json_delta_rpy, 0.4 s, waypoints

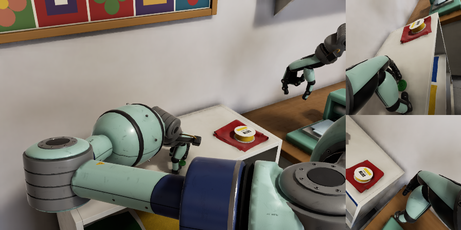R 528 -332 129, -1 0 -100, 96 29 -1, 28, tips 15 17 124, 15 76 126, 6 44 74, -10 41 66. L 548 81 -5, 0 0 -100, -65 76 0, 22, tips 16 -21 106, 17 -73 107, 6 -44 74, -10 -40 66. Camera -82 498 566, 75 -46 -48, -52 -85 0

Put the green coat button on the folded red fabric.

{"right": {"position": {"x": 0.3, "y": 0.1, "z": -0.4}, "thumb": {"thumb_x": 0.0, "thumb_y": 0.1, "thumb_z": 0.0}, "index": {"index_x": -0.1, "index_y": -0.2, "index_z": 0.0}, "middle": {"middle_x": -0.1, "middle_y": -0.5, "middle_z": 0.1}, "ring": {"ring_x": 0.0, "ring_y": -0.4, "ring_z": -0.3}}, "left": {"position": {"x": -0.4, "y": 0.5, "z": -2.0}, "rotation": {"roll": 0.3, "pitch": 0.2, "yaw": 0.0}, "grip": 0.15, "thumb": {"thumb_x": 1.0, "thumb_y": -5.0, "thumb_z": 0.0}, "index": {"index_x": 0.2, "index_y": 6.8, "index_z": 1.3}, "middle": {"middle_x": 0.7, "middle_y": 0.0, "middle_z": -0.1}, "ring": {"ring_x": 0.0, "ring_y": 0.0, "ring_z": 0.1}}}
